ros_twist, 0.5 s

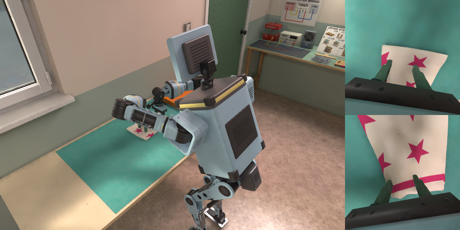R 513 -18 57, -1 0 -100, 100 -1 -1, 55. L 516 148 58, 0 -1 -100, 100 -1 0, 55. Base. Camera -518 945 1091, 56 -59 -58, -74 -67 -2

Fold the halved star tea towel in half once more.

right_twist: {linear: {x: 0.000, y: -0.002, z: -0.008}, angular: {x: 0.00, y: 0.00, z: 0.00}}
right_gripper: {position: 0.055}
left_twist: {linear: {x: -0.002, y: 0.002, z: -0.008}, angular: {x: 0.00, y: 0.00, z: 0.00}}
left_gripper: {position: 0.055}
cmd_vel: {linear: {x: 0.000, y: 0.000}, angular: {z: 0.000}}
